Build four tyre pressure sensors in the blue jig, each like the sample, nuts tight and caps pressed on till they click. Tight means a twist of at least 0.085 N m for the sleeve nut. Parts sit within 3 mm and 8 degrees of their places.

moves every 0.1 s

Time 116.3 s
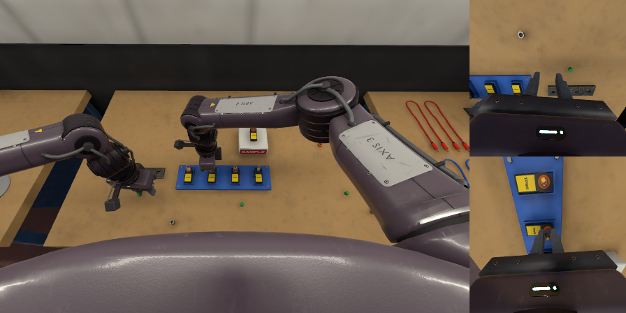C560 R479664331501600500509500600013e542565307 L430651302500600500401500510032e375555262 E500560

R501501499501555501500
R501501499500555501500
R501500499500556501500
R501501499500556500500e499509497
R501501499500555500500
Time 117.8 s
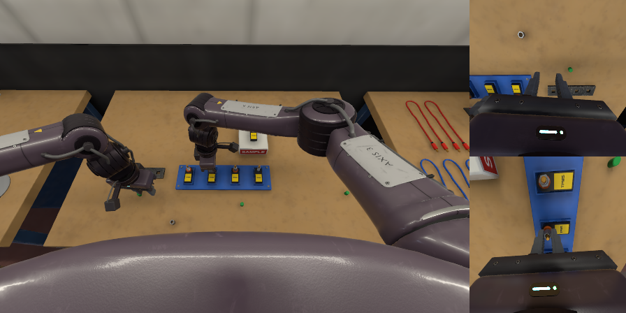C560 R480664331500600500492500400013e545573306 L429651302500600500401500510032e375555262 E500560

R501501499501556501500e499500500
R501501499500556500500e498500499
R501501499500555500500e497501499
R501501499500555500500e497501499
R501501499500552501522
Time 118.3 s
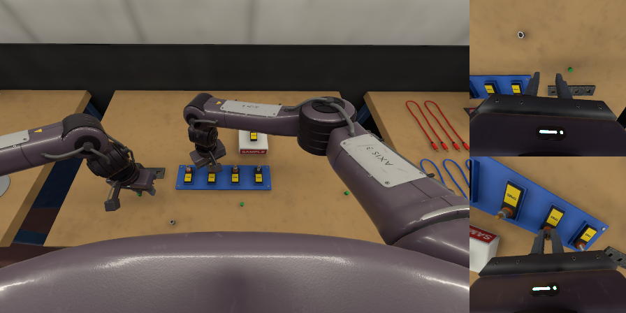C560 R480665331501600500410500457013e544572306 L430651302500600500401500510032e375555262 E500560

R501500499500532501500
R501499499500512500500
hold
hold
hold
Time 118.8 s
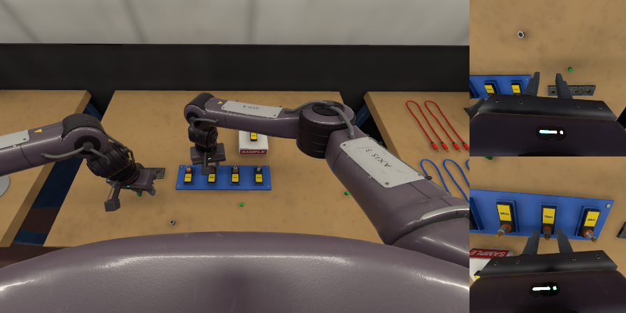C560 R480665331501600500401500485035e545574305 L430651302500600500401500510032e375555261 E500560

hold
R502495499 L502499500
R502490499 L504499501500501500500
R503482499e503487504 L509500504500504500500
R506478499500499500500e504478507 L515501507500507500500
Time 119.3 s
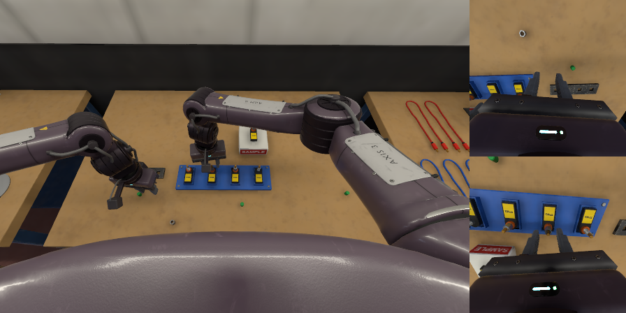C560 R480659331500600500401500485035e546572306 L432651304500600500401500514032e376555264 E500560

R512482502500498500500e508479507 L524501511500510500500e514500530
R519490504500497500500e514485505 L531502516500513500500
R527496507500496500500e519490504 L539502522500517500500
R534498509500495500500e525492503 L545503524500520500500
R542499510500494500500 L547503525500521500500
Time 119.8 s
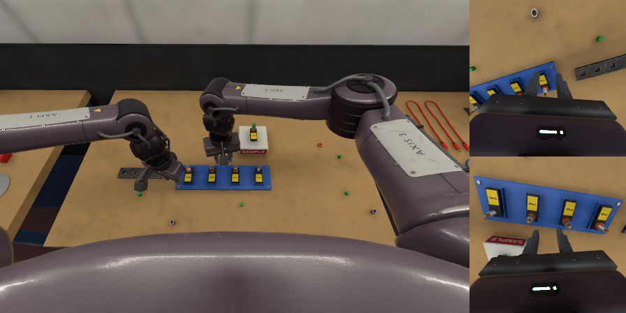C560 R494655335500600500403500478035e557563309 L452653315500600500410500544032e388556284 E500560

R546499512500493500500 L547503525500521500500
R548500512500493500500 L546503524501521500500
R548499513500492500500 L543503523501520500500
R549499513500492500500 L537502519501517500500
R549499513500493500500e529492494 L530501516500513500500
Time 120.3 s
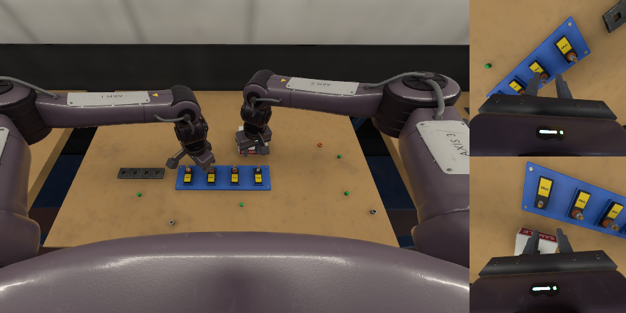C560 R519655342500600500407500464035e577561307 L474655327500600500431500573032e409558301 E500560

R549499513500493500500e527491493 L521501511500509500500
R549499513500492500500 L513500507501506500500
R548500513500492500500 L506500503501503500500
R548499513500493500500 L502499500
R548499513500493499500 L500499499
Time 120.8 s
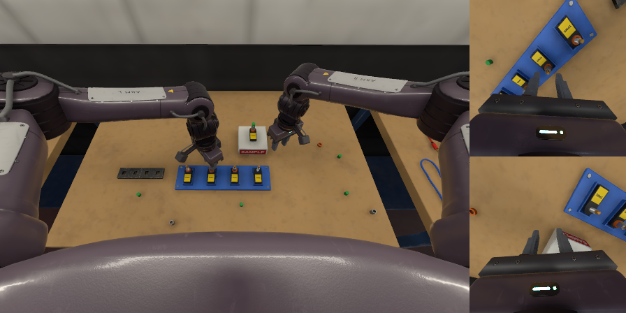C560 R546655350500600500413500451035e592557301 L479656330500600500437500578032e416559304 E500560

R548500513500493499500e513493493
R548502514500493500500
R548504514500492500500
R548510513500492500500
R547515513500493500500
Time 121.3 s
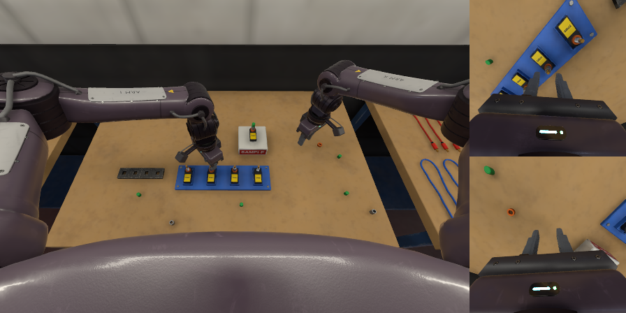C560 R573659358499600499421499439035e599555297 L479656330500600500437500578032e416559304 E500560

R545519512500493499500
R541521512501493499500
R534521509501495500500
R527518507501496500500
R519513504
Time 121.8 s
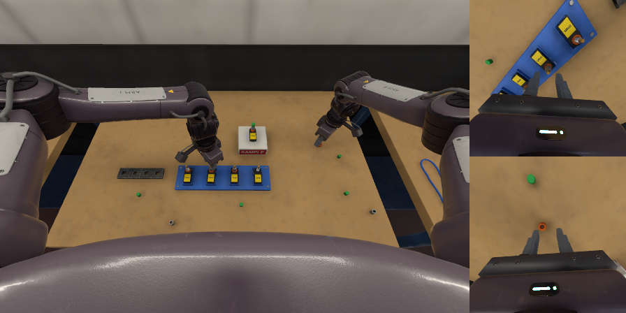C560 R593670364500600500428500431035e595562298 L479656330500600500437500578032e416559304 E500560

R511508502500498499500
R505504501
R501501499
hold
hold
hold
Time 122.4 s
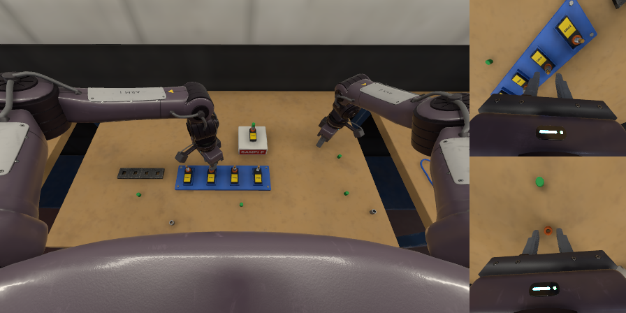C560 R595672365500600500429500430035e593565299 L479656330500600500437500578032e416559304 E500560

hold
R498498497 L498500499
R497498497 L497500499
hold
R498498498
hold
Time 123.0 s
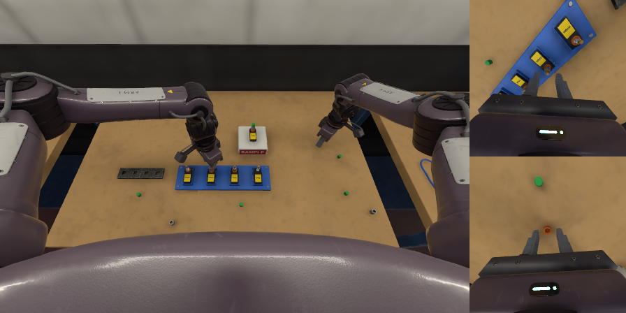C560 R595672364500600500429500430035e593565299 L478656330500600500437500578032e415559304 E500560

hold
R499500498 L499503499
R499502498 L499508498
R499505498 L499511498500501500500
R499508498500499500465 L499512499500501500492
R499507498 L499512499
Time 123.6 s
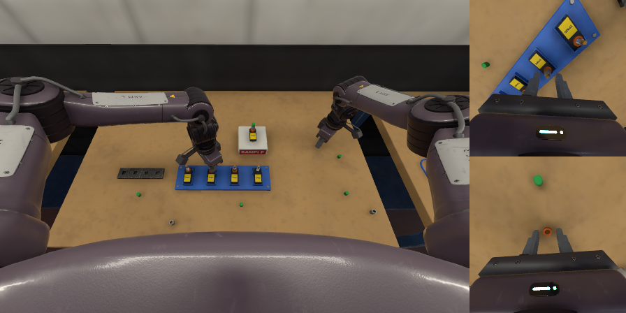C560 R595675365500600500429500429035e591567299 L478660330499600500438500578032e416561304 E500560

R499505498 L499512499500500499468e504504501
L500508498
L500504499
hold
hold
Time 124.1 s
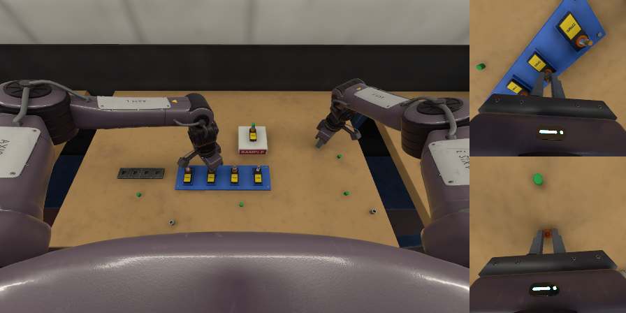C560 R595676365500600500429500429017e590568300 L478664330500600500438500578013e417562304 E500560

hold
L499501498500502500500
R499496498 L499501498500516500500
R498493497 L499501498500533500500
R495483495501499500500 L499501498500546500500
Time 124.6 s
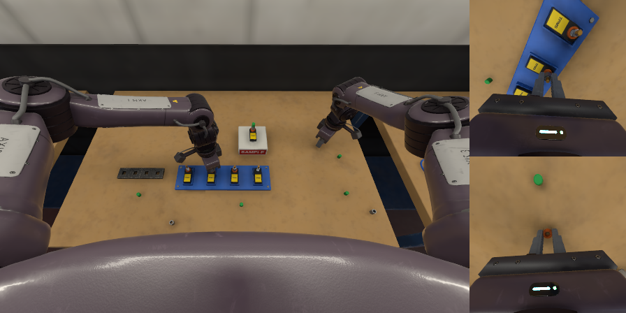C560 R594675364500600500430500429017e591567299 L478664330500600500467500595013e417561305 E500560

R490472493500497500500 L499501499500553500500e509487505
R484463490500495500500 L499501498500555500500
R476460487500493500500 L499501499501555500500
R469462484499491500500 L499501499501556500500e511486505
R463467481499489500500e506481498 L498501499500555500500
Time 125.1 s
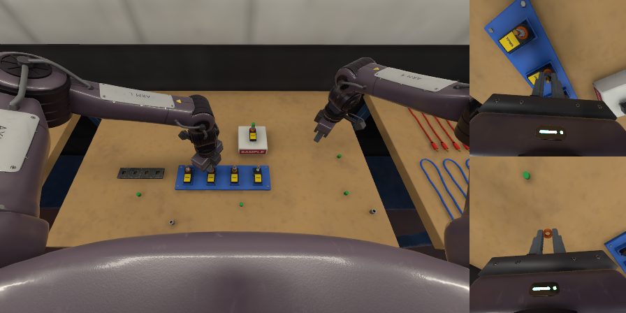C560 R582655359500600500439500420017e602554295 L478664330500600500565500576013e421553307 E500560

R458477479500487500500e502483500 L498501499500555500500
R456488478500486500500 L499501499500556500500
R455496477499487500500 L499501499500555500500e508495502
R454499477499486501500 L499501499500555500500e500502501
R454499478500486500500 L499501499501556500500
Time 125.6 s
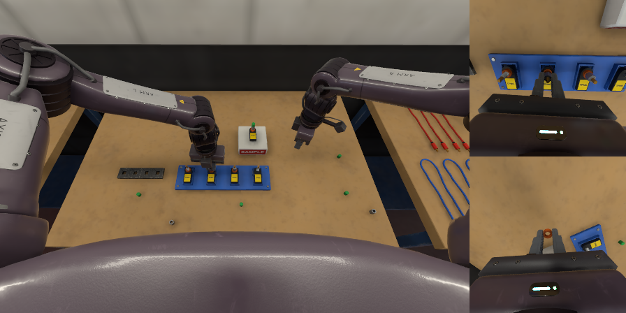C560 R558651347500600500462500407017e602550295 L478665330500600500598500482013e425548308 E500560

R455499477500486500500 L499501499501555500500e501499501
R455500476500486500500 L499501499500555500500e498505500
R455499477500486500500 L499501499500555500500e500504500
R457499479499487500500 L499501499500555500500e502500501
R460499481499488501500 L499501499500556500500e500504500
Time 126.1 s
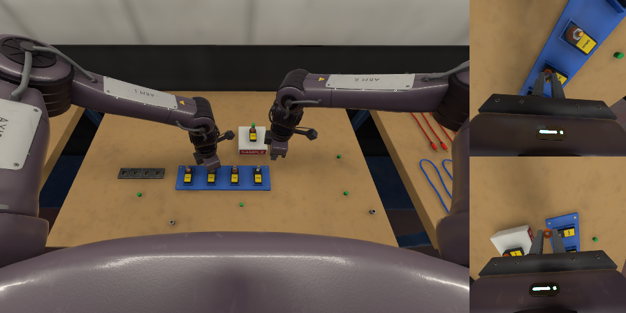C560 R534651336500600500487500401017e593550301 L478665330500600500533500406013e425548308 E500560

R467500483500490501500 L499501499500555500500
R474499485500492500500e483501509 L499501499500555500500e502501501
R481498490500494500500e484497507 L500501499500555500500e499506500
R487501493500496500500 L500501499500554500500
R493500496 L499501499500548500500
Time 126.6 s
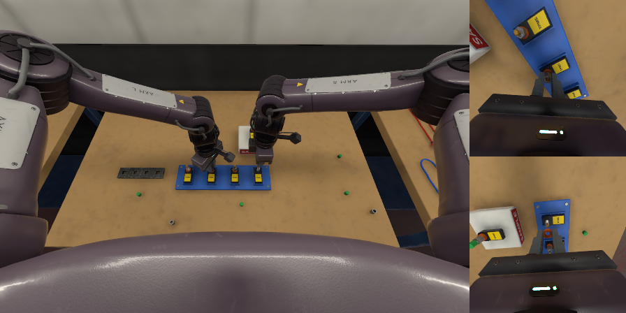C560 R523650330500600500499500400017e585550305 L479664331500600500436500423013e426546308 E500560

L500501499500540500500
L500501499500524501500
R500500499 L499501498500509501500
hold
L499501499
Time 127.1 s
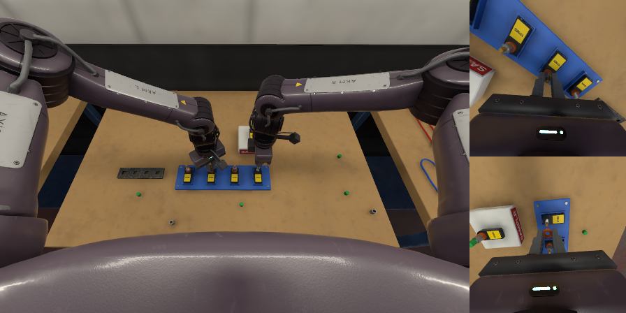C560 R522650330500600500499500400017e584550305 L478664330500600500416500446013e428543309 E500560

hold
hold
R500499499500499500500
R501500500
hold
hold
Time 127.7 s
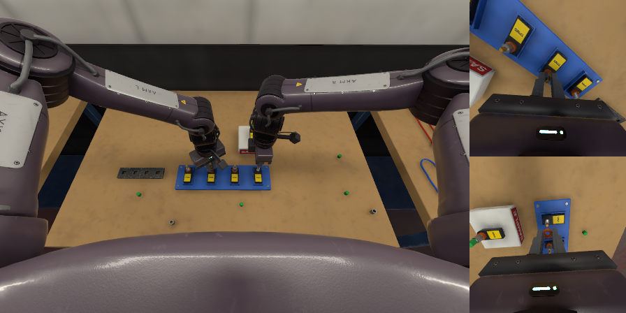C560 R523650330500600500500500400017e585550305 L479664330500600500416500446013e428543309 E500560

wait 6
R500503499 L499501498500499500514
R501507499 L499501498500494500510
R502510499 L499501499500479500500
R501512500 L499501499500463500500
R500514499 L499501499500451500500
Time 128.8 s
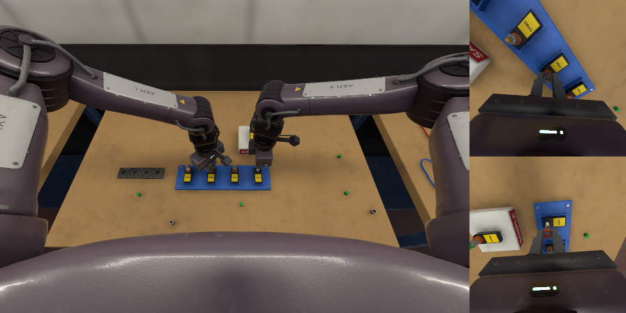C560 R523655330500600499500499400017e584552305 L478664330500600500436500423023e426546308 E500560

R500514499 L500500499500446500500
R500515499 L500499498500445500500
R500515498 L500499499501445500500
R500514499 L500499499501445500500
R500514499 L500499499500445500500
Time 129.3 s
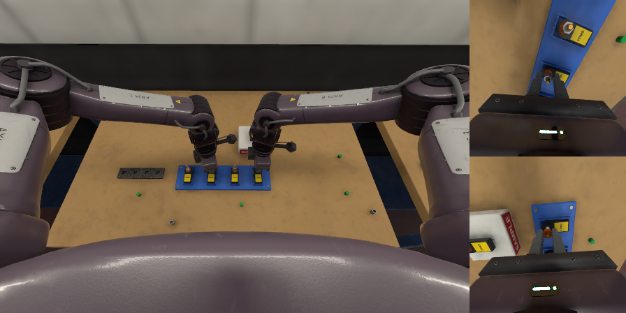C560 R523663330500600500500500400017e583557305 L479664330500600500534500406023e420555306 E500560

R500511499 L500500499500446500500
R500508499 L499500499500445500500
R500505499 L500499498500445500500
R500504498500500500515 L500499499500445500500
R500501499 L500500499500445500500e498510497
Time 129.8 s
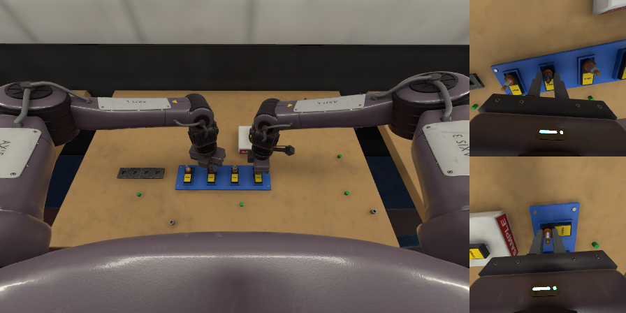C560 R523668330500600500500500400017e582560305 L478664330500600500598500482023e417564304 E500560

L500500499500446500500
L500499499500446500500
R500499499 L500499499500445500500
R500496499 L500500499500445500500e501506499
R501490498 L500500499500445500500e503501501
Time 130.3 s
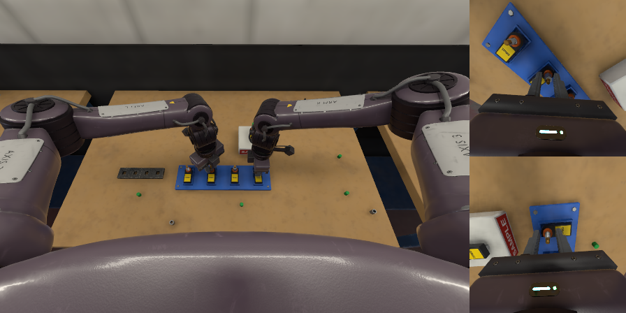C560 R523667330500600500500500400032e582560305 L478665330500600500565500576023e416569302 E500560

R503481498 L501499499500445500500
R505473498e507483499 L500499498500445500500e503501501
R510474496 L500499498500445500500e502500501
R517480495 L500498499500445500500e503498502
R525489493 L500500498500446500500e503501501
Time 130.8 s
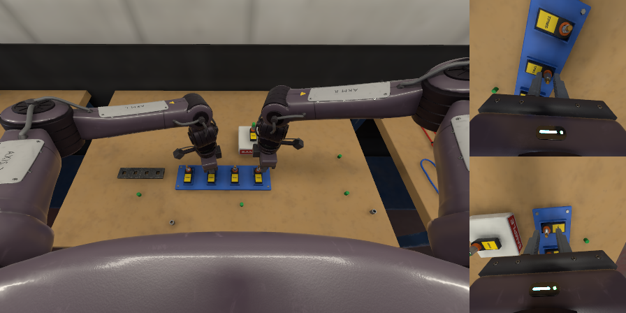C560 R528656329500600500500500400032e588552303 L478665330500600500466500594023e416569302 E500560

R533495491 L501499499500447500477e504499502
R541499489 L500500499500453500500
R545500488 L500499499500463500500
R547500487 L500499498500479500500
R548500487 L500499499500496500500
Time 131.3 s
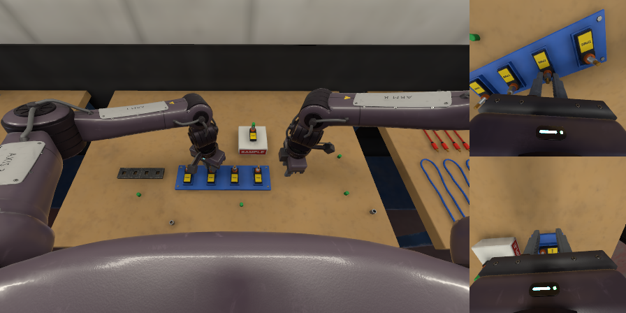C560 R550655323500600500500500400032e606550291 L478664330500600500411500546015e415571301 E500560

R549501487e531496469 L499500499500519500500e503494503
R549502487e528497468 L499500499500538500500
R548505487500501500500e525499467 L499500499500548500500
R547508487e523505466 L499500499500552500500
R548512488e519510466 L499500499500555500500e504496503
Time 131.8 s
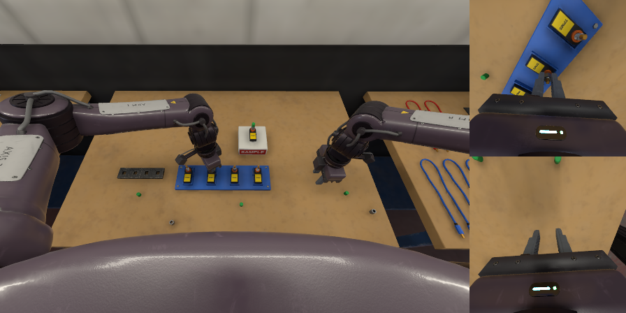C560 R577657317499600500499500400032e622550272 L478664330500600500460500592013e416566303 E500560

R548515487 L499500499500555500500e506487505
R546517488 L499500499500555500500
R542518489 L499500499500555500500
R534516490 L499500499500555500500e508487505
R527513492e503505489 L499500499500555500500
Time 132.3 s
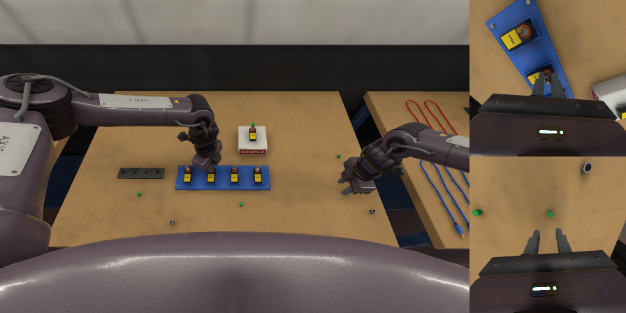C560 R601667311499600500499500400032e628553258 L478665331500600500560501580013e418559306 E500560

R519509495e502504493 L499500499500555499500
R512505496e501503496 L499500499500554499500
R505502498e500501500 L499500499500555500500
L499500498501551500500
L499500499500531500500
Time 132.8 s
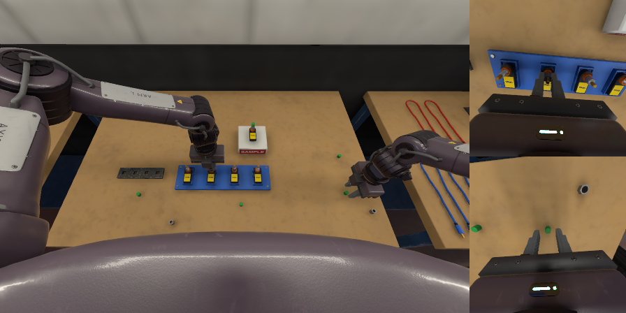C560 R607670309500600500499500400032e629554255 L478665331500600500600500491013e422551308 E500560

R499499499 L499500499500511500500
hold
hold
hold
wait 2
R498499499
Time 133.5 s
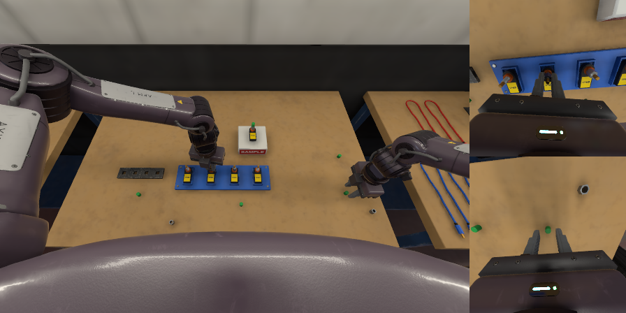C560 R607670309500600500499500400032e629554255 L478665331500600500598500481013e423550308 E500560

hold
hold
hold
R499500499 L499500499500523500500e507492503
R499501499 L499500499500546500500e508491503
R498505498e499503504 L499500499500554500500e507494502
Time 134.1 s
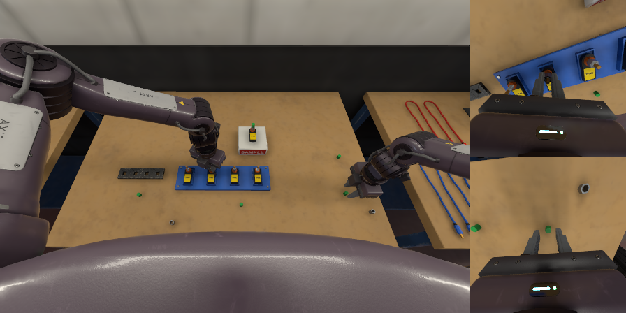C560 R607672310500600500499500400032e629555256 L478666331500600500586500449013e424549308 E500560

R498508498 L499500499500555500500e503498501
R499509499 L499500499500555500500e500504500
R499508500500500500468e497502509 L499500499500555500500
R499506499e497501507 L499500499500555500500e502500500
R499503499e498501505 L499501499500555500500e499506500
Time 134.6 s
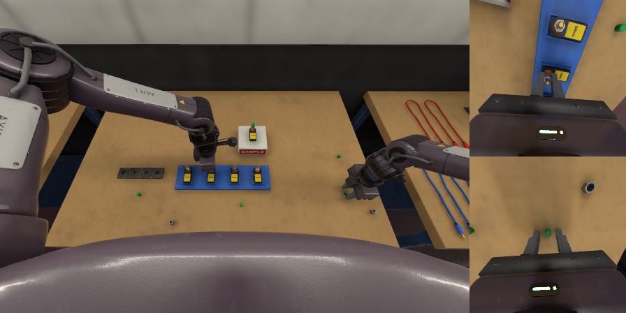C560 R607676310500600500499500400032e628556258 L478665331500600500499500400013e425547309 E500560

L499500499500555500500e500503500
Re499500503 L499500499500554500500
L499500499500547500500
L499500499500538500515
L499500499500521500510
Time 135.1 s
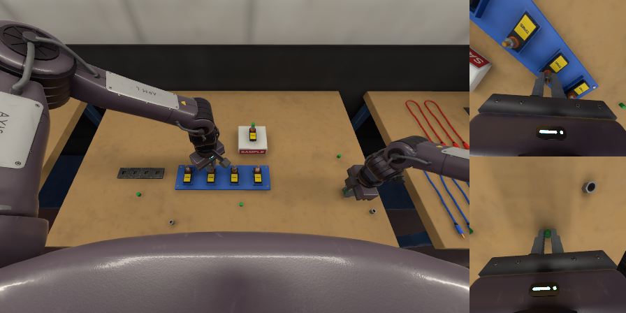C560 R607676309500600500499500400013e628556258 L478665331500600500420500440013e428543309 E500560

hold
hold
hold
hold
hold
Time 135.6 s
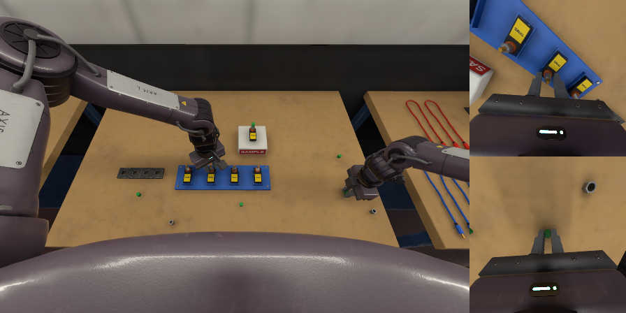C560 R607676309500600500499500400013e628556258 L478665330500600500417500444023e429543309 E500560

L499499499500480500500
L499499499500461500500
L498500499500451500500
L499500499500447500500
L499500499501446500500
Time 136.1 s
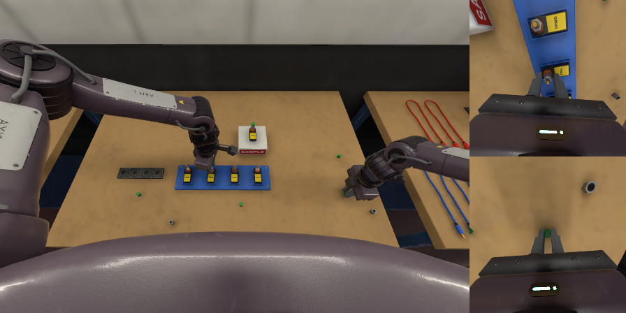C560 R607676309500600500499500400013e628556258 L478665330500600499482499402023e424549308 E500560

L499499499501446500500
L499499499500445499500
L499500499500445499500
L499500499500445500500
L499500499500445500500e498512498
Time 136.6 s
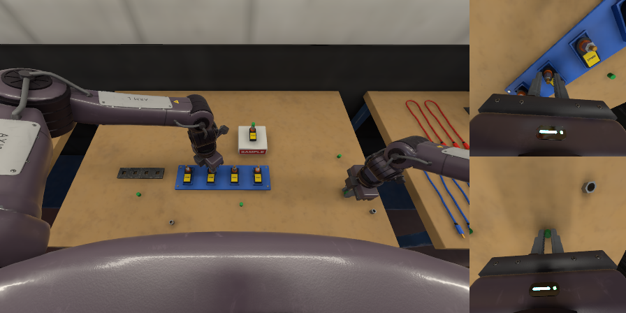C560 R607676309500600500499500400013e628556258 L478665331500600500576500435023e418558306 E500560

L500499498500446500500
L500499499500446500500
L499500499500445500500
L498500499500445500500
L499499499500445500500
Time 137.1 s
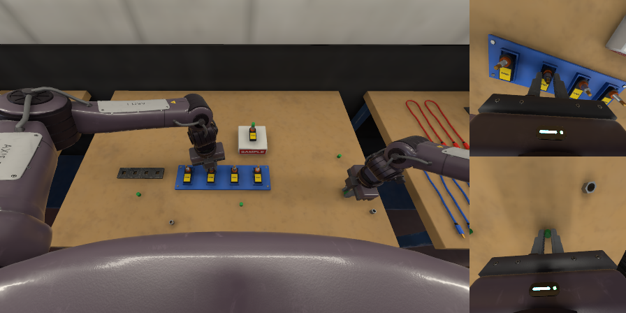C560 R607676309500600500499500400013e628556258 L478665331500600500594500533023e416565304 E500560

L499499499500445500500
L499500499500445500500
L499500499500445500500e503504500
L499500499500446500500e504499502
L500499499500446500500e503498502
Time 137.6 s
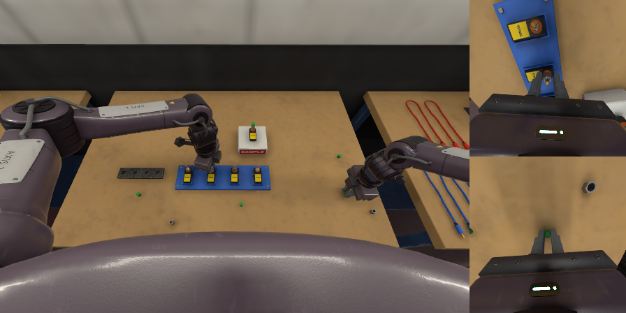C560 R607676309500600500499500400013e628556258 L478665331500600500518500598023e415570302 E500560

L499499498500445500500e502500501
L499499499500445500500e502499501
L499500499500445500500e501501500
L499499499500447500477e502503500
L499499498500453500500e502499501
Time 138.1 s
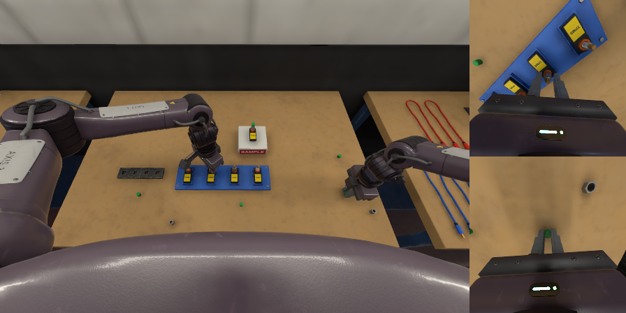C560 R607676309500600500499500400013e628556258 L478665331500600500426500567023e415570302 E500560

L499500499500463500500
L500500499500479500500
L499500499500496500500
L499500499500519500500
L499500499500538500500e504489505
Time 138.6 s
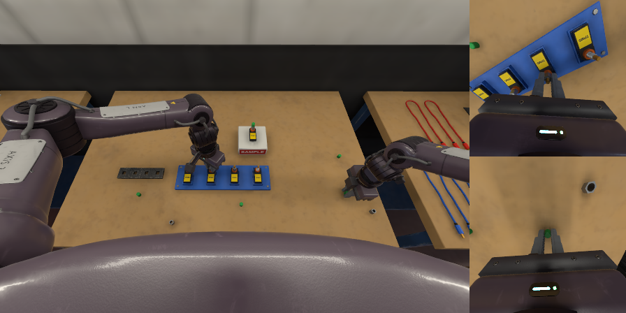C560 R607676309500600500499500400013e628556258 L478665331500600500422500562013e415570302 E500560

L499500499500548500500
L499500499500553500500
L499500499500554500500
L499500499500555500500
L499500499500555500500
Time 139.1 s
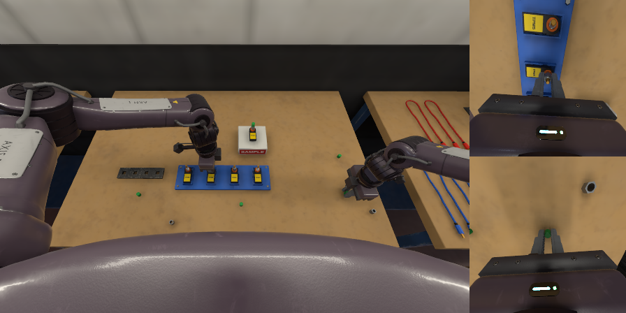C560 R607676309500600500499500400013e628556258 L478665331500600500511500599013e417563305 E500560

L499500499500555500500
L499500499500555500500
L499500499500555499500
L499500499501555499500e507486504
L499500499501555500500
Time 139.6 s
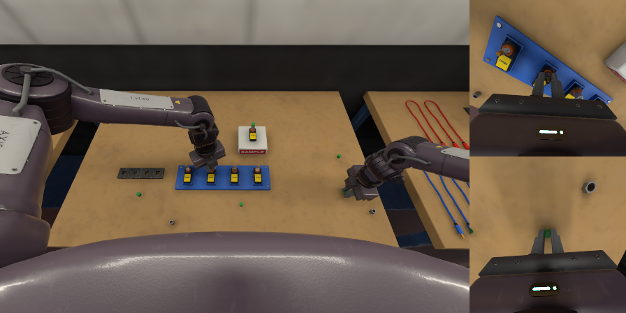C560 R607676309500600500499500400013e628556258 L478665331500600500592500540013e419557307 E500560

L499500499500555500500
L499500499500554500500e512484505
L499500499500554500500
L499500499500555500500
L499500499500555500500e504496502
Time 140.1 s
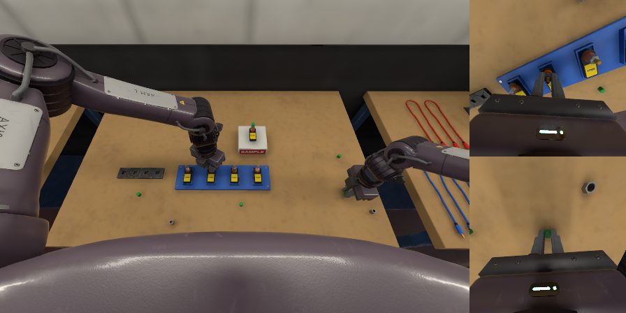C560 R607676309500600500499500400013e628556258 L478665331499600500580500441013e425548309 E500560

L499500499500555500500e503499501
L499500499500555499500e500502500
L499500499500551499500e499501500
L499500499500532500500
hold
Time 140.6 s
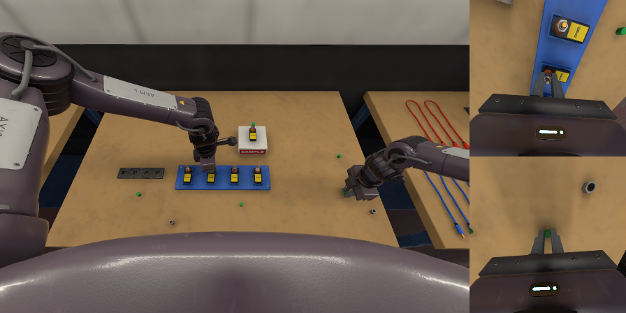C560 R607676309500600500499500400013e628556258 L478665331500600500513500401013e425547309 E500560

hold
hold
L499500499500523500500e499506500
L499500499500547500500e499504500
L499500499500554499500e502500501
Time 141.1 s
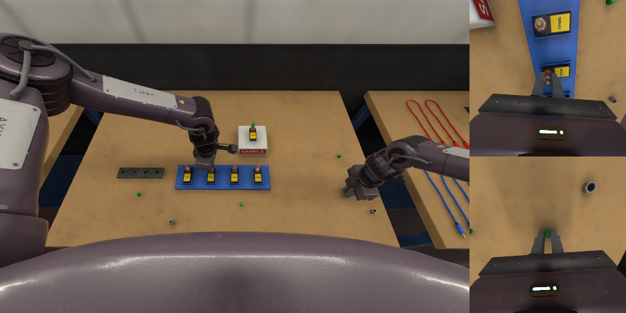C560 R607675309500600500499500400013e628556258 L478664331500600500468500405013e425547308 E500560

Re499498503 L499500499500553500500
L499500499500548500500
L499500499500538500515
L499500499500521500510
L499500498500502500500
